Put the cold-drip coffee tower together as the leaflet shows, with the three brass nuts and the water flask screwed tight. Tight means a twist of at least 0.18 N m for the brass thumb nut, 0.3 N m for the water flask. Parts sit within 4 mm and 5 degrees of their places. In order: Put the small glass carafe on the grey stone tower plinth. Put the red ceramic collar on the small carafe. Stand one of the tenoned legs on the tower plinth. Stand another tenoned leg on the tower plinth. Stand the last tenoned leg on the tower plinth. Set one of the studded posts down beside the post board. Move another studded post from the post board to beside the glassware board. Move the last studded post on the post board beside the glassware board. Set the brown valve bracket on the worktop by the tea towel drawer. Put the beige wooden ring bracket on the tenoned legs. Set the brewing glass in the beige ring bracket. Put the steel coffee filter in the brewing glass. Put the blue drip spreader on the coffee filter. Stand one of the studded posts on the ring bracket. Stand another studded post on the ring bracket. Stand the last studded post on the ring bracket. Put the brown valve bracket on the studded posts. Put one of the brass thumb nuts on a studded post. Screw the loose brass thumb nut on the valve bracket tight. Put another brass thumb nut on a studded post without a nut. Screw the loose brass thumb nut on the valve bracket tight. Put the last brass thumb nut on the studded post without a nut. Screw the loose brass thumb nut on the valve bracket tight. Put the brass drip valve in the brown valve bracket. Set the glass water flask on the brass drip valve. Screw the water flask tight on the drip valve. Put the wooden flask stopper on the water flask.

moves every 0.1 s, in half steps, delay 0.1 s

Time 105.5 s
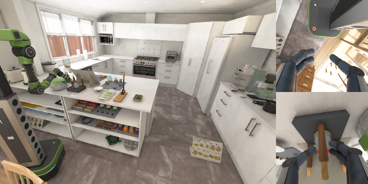C526 R273657634517580557405499530038t500473646i512528646m488528646e238636525 L133710498500600500519500402040t500529645i512472646m488472646e138609443

R500494500
R501472498
R501444498
R501416498
R500400500
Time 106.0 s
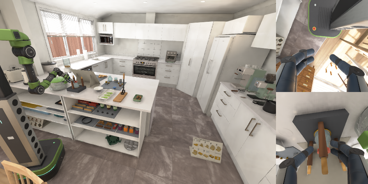C526 R273654634517580557405499530043t500469646i512530646m488530646e238636526 L133710498500600500519500402040t500529645i512472646m488472646e138609443

R502392501499498502500
R505394504501496503500
R516410508500490504500
R525434512502486505500
R523460511502486505500
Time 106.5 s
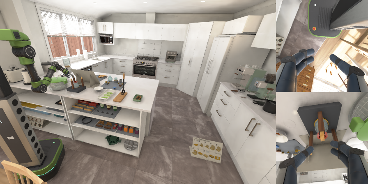C526 R273634634515580558404497528043t500469646i512530646m488530646e239636536 L133710498500600500519500402040t500529645i512472646m488472646e138609443

hold
hold
hold
hold
hold
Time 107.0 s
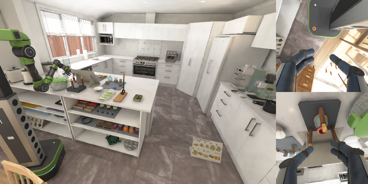C526 R276629636509580559403495522043t500469646i512530646m488530646e240636540 L133710498500600500519500402040t500529645i512472646m488472646e138609443

B499498500
B498494500
B497490500
R505500498 B495486500
B494482500
B492478500
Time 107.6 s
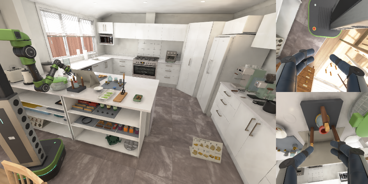C526 R279629636510580559403495522043t500469646i512530646m488530646e244636539 L136710498500600500519500402040t500529645i512472646m488472646e142609442

B491474500
B489470500
B488466500
B487463500
B486459500
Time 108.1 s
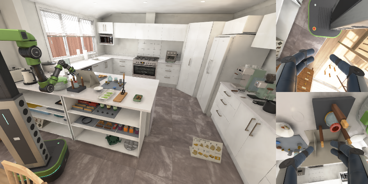C526 R294629633510580559403495522043t500469646i512530646m488530646e259636537 L151710496500600500519500402040t500529645i512472646m488472646e157609440

B485456500
B483452500
B482449500
B481446500
B481443500
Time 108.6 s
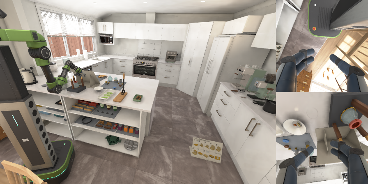C526 R319629630510580559403495522043t500469646i512530646m488530646e283636533 L175710492500600500519500402040t500529645i512472646m488472646e181609437

B480440500
B478438500
B477436500
B477434500
B477432501
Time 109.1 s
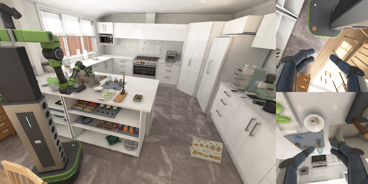C526 R351630625509580559403495522043t500469646i512530646m488530646e315636529 L208710488500600500519500402040t500529645i512472646m488472646e213609432

B476430501
B475428500
B474427500
B474426500
B474425500
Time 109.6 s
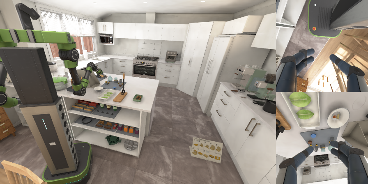C526 R389629620509580559403495522043t500469646i512530646m488530646e353636523 L246710482500600500519500402040t500529645i512472646m488472646e251609427

B474425500
B473425500
B473424500
B474424500
B474425500
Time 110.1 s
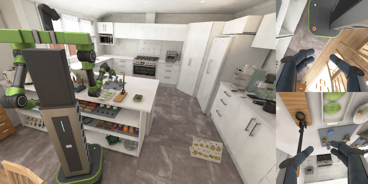C526 R430629614509580559403495522043t500469646i512530646m488530646e394636517 L286710476500600500519500402040t500529645i512472646m488472646e292609421

B474425500
B474426500
B475427500
B475428500
B475429500
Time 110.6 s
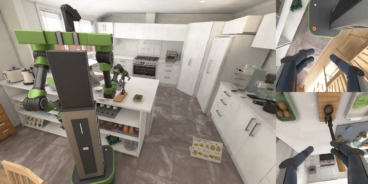C526 R470630608509580559403495522043t500469646i512530646m488530646e434636512 L327710471500600500519500402040t500529645i512472646m488472646e332609415

B476431501
B477433501
B478435500
B478438500
B479440500
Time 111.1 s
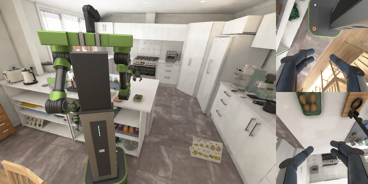C526 R507630603509580559403495522043t500469646i512530646m488530646e471636507 L364710465500600500520500402040t500529645i512472646m488472646e369609410

B480443500
B481445500
B482449500
B483451500
B484455500
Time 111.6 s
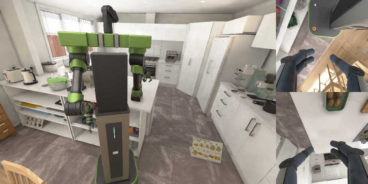C526 R538630599509580559403495522043t500469646i512530646m488530646e502636502 L394710461500600500520500402040t500529645i512472646m488472646e400609405

B485458500
B487462500
B488465500
B489469500
B490473500
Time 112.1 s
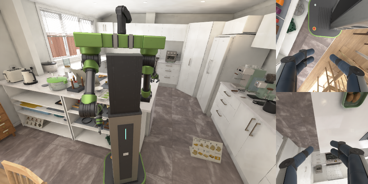C526 R560630596509580559403495522043t500469646i512530646m488530646e524636499 L417710458499600500520500402040t500529645i512472646m488472646e422609402

B492477500
B494481500
B495486500
B496490500
B498494500
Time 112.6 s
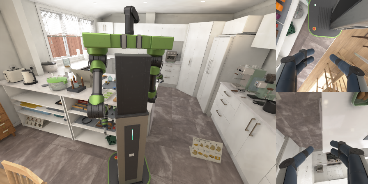C526 R572630594509580559403495522043t500469646i512530646m488530646e536636498 L429709456499600500520500402040t500529645i512472646m488472646e434609401

hold
hold
hold
B499499502
B495496509
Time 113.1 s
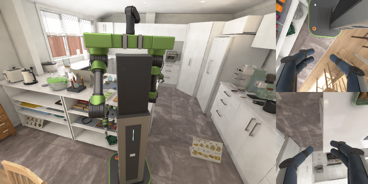C526 R573629594509580559403495522043t500469646i512530646m488530646e537636497 L430710456500600500520500402040t500529645i512472646m488472646e436609400

B490492518
B485488528
B480484537
B476480546
B472476553
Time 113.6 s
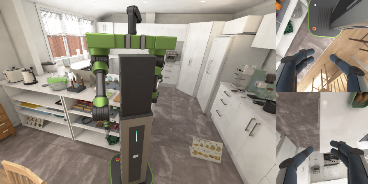C526 R568629596505580560401495515043t500469646i512530646m488530646e540636497 L435710447500600499527500404040t500529645i512472646m488472646e446609392

B468472561
B465469567
B462467573
B460465578
B458463582
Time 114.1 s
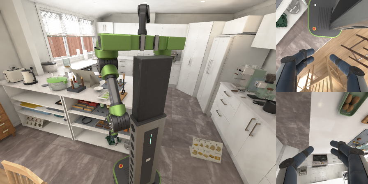C526 R554629598492580559400495493043t500469646i512530646m488530646e548636495 L457710424500600500547500412040t500529645i512472646m488472646e479609373

B457461584
B456461586
B456460587
B456460587
B457461585
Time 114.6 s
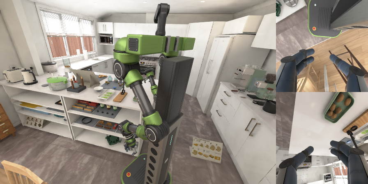C526 R534629595474580554407495463043t500469646i512530646m488530646e559636496 L494710401500600500572500430040t500529645i512472646m488472646e530609359

B458463582
B460464578
B462466574
B465469569
B468473562
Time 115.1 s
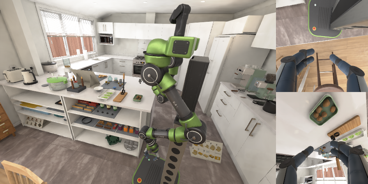C526 R517629588460580544422495438043t500469646i512530646m488530646e569636500 L534710390500600500589500454040t500529645i512472646m488472646e580609360

B471476554
B475480547
B480483539
B485487529
B489491520
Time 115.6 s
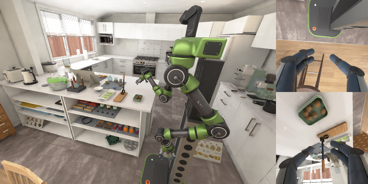C526 R507629581452580536435495425043t500469646i512530646m488530646e574636504 L560710390500600500596500471040t500529645i512472646m488472646e612609368

B494496510
hold
hold
hold
hold
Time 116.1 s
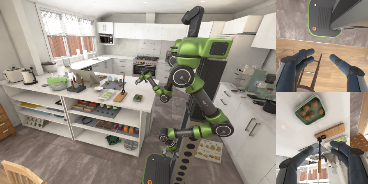C526 R505629580451580534437495422043t500469646i512530646m488530646e575636505 L565710390500600500597500475040t500529645i512472646m488472646e618609371

hold
R508500501500502500500
R532510502495508496500
R561520503491516494500
R592534506487526490500
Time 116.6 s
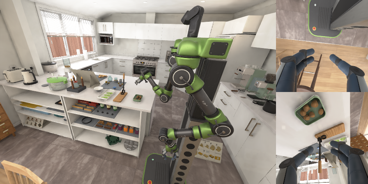C526 R505630580452580534437495423043t500469646i512530646m488530646e576636505 L565710390500600500597500474040t500529645i512472646m488472646e618609371

R613544508483532489500
R629550512478538489500
R636554511477538489500
R639554512476540490500
R639554514476538490500
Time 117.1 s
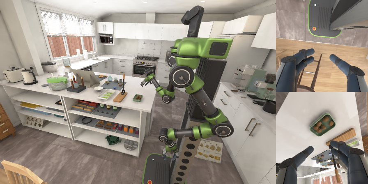C526 R527638581463587533422491438044t500469646i512530646m488530646e582636500 L565710390500600500597500474040t500529645i512472646m488472646e618609371

R639554512475538492500
R638554509475538492500
R640554510474538494500
R638554509476538495500
R637556511475538497500
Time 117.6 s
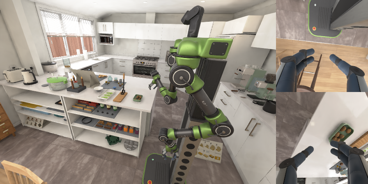C526 R554649583475593526409486462044t500469646i512530646m488530646e585636495 L565710390500600500597500474040t500529645i512472646m488472646e618609371

R630554508477534498500
R608544508481530499500
R581532506486522499500
R554520504490514498500
R533514502494510498500
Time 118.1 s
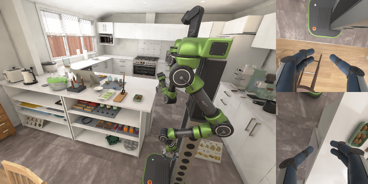C526 R578659585480596517403482485044t500469646i512530646m488530646e584636495 L565710390500600500597500474040t500529645i512472646m488472646e618609371

R519508501
hold
R504502500
hold
R501500498
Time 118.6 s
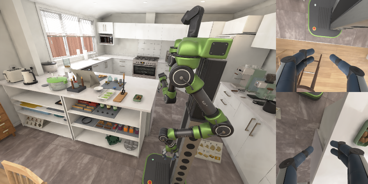C526 R582661585481597515402483489044t500469646i512530646m488530646e583636496 L565710390500600500597500474040t500529645i512472646m488472646e618609371

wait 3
B500499500
B497493500
B493481501
B488466501
R507504509497500501500 B483454501
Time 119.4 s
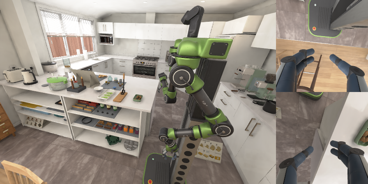C526 R584660587482597516402483489044t500469646i512530646m488530646e585636498 L567710392500600500597500475040t500529645i512472646m488472646e620609374

B480446501
B479442502
B479442502
B481448501
B485458501
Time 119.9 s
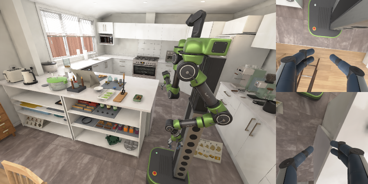C526 R600661612481597514402482489044t500469646i512530646m488530646e601636522 L584709417500600499597500475040t500529645i512472646m488472646e636609397

B489470501
B494483501
B498493500
B500495500
B500491500
